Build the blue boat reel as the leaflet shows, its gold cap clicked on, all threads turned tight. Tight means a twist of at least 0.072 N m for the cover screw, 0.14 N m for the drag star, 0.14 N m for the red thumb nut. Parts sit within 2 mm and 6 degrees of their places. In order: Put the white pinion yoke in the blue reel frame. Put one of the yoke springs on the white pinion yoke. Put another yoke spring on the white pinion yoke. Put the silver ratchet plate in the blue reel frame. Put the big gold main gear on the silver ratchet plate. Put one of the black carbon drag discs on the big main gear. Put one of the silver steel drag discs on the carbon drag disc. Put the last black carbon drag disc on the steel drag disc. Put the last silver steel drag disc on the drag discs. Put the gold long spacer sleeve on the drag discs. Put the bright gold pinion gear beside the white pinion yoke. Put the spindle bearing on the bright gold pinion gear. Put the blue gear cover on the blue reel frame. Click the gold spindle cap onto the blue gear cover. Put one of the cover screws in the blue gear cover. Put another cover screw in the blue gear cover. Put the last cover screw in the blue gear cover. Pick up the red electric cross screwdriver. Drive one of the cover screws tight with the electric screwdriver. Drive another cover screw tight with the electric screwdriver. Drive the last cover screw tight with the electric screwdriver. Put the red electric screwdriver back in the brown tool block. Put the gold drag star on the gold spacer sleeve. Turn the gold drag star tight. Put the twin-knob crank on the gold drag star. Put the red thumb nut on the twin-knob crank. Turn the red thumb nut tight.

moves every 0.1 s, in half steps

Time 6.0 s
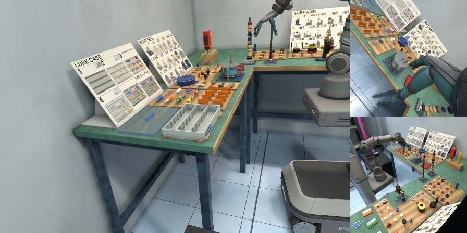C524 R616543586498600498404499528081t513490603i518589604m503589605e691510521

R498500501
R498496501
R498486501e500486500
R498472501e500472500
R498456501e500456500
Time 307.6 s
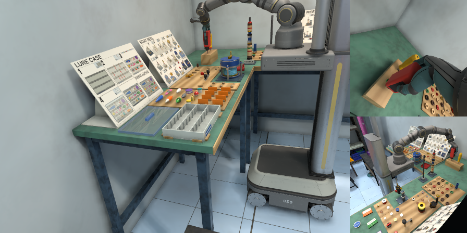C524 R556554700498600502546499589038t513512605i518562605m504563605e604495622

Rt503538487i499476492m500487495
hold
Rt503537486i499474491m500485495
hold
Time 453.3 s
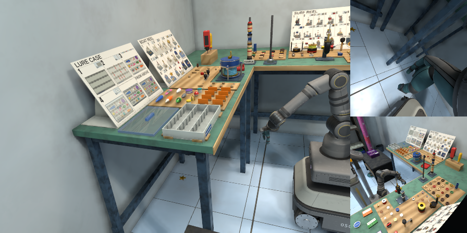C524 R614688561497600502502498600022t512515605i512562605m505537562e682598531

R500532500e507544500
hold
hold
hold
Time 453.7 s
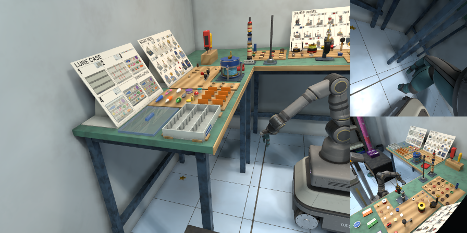C524 R614692561497600502502498600022t512515605i512562605m505537562e683604531

hold
R496528515
R490554531
R486584546500496500500
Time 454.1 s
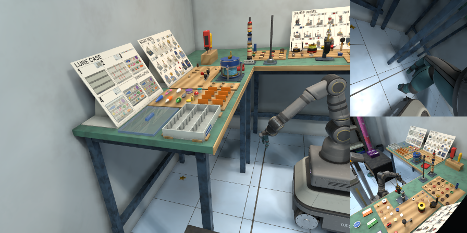C524 R613696563497600502502498600022t512515605i512562605m505537562e681604532

R484602555500492500500
R485614559500486500500
R484620562500484500500
R484620562498482501500
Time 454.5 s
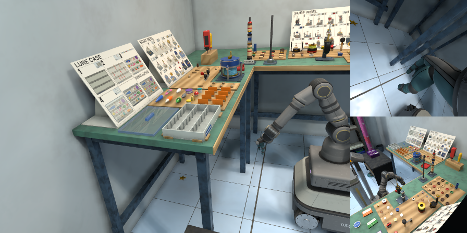C524 R610713572498600502495498600022t512516605i512562605m505537562e669609536

R482620563498482501500
R482620563498482501500
R482620563501482502500
R482620563501482502500
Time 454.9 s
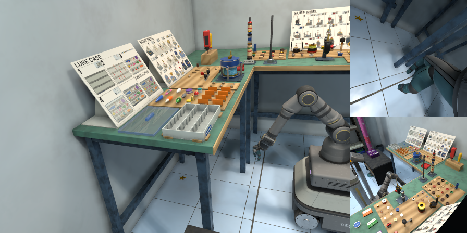C524 R607732582498600501486499599022t512516605i512562605m505537562e655618540

R482618563501482502500
R482618563498482501500
R482618563498480501500
R482618563500480500500
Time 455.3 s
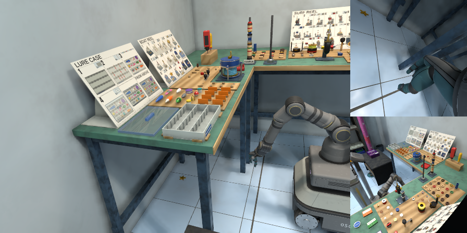C524 R604750592498600500477499597022t512516605i512562605m505537562e643633544

R482618563501480502500e470606574
R481618561501482502500e490610599
R481616561499482503500e509612613
R482606556499484503500e521608605
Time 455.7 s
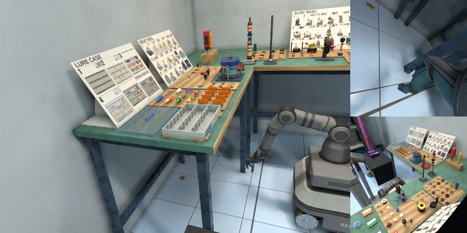C524 R602769601498600500467499594022t512516605i512562605m505537562e640649556

R485588549499488503500e525592582
R488558532499492503500
R492530520
hold
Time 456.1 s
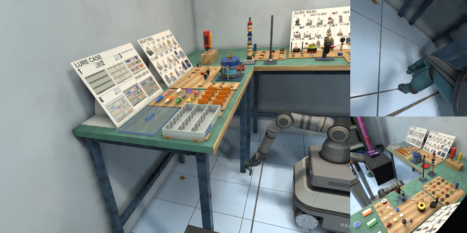C524 R600778606498600500463500593022t512516605i512562605m505537562e643661566

hold
R498500501501500502500
hold
hold
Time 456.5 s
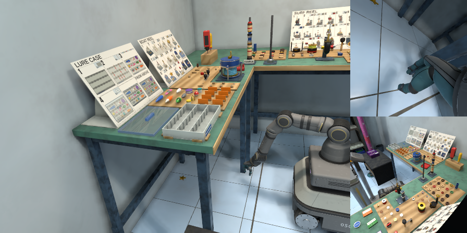C524 R600778606497600500463499593022t512516605i512562605m505537562e643662567

hold
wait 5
B503501500
B512505500
R502500499 B524511500
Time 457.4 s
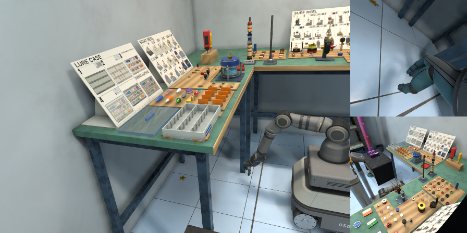C524 R597778606497600500463499593022t512516605i512562605m505537562e641662567

B537517500
B547521500
B554524500
B557526500
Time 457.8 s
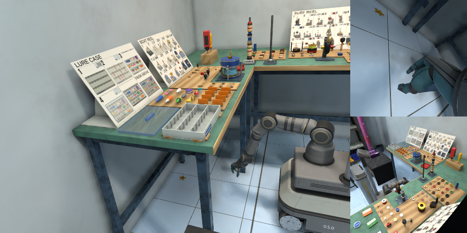C524 R575778606497600500463499593022t512516605i512562605m505537562e621662567

B558526500
B555524500
B549522500
B540518500
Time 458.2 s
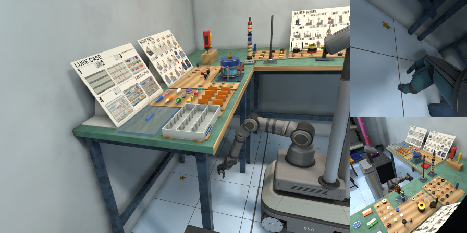C524 R551778606497600500463499593022t512516605i512562605m505537562e596662566

B528513500
B515506500
B508502500
B514500499
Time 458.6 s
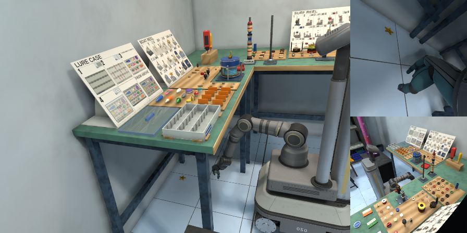C524 R544778606497600500463499593022t512516605i512562605m505537562e588662567

B527500499
B540500500
B550500500
B558500500
